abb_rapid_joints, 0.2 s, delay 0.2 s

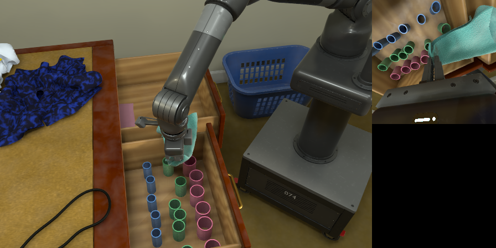R joints -52 70 43 63 -48 71 -117, 283 672 189, 4 -14 -99, 54 -83 14, 5. Camera -87 1171 977, 39 -57 -73, -83 -56 0
MoveAbsJ [-51.7,69.8,43.3,63.2,-47.8,71.3,-116.8], vmax, fine, tool0;
g_MoveTo 4.7;

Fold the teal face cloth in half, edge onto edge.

MoveAbsJ [-48.7,72.0,47.0,61.0,-43.8,72.4,-122.7], vmax, fine, tool0;
g_MoveTo 0.0;
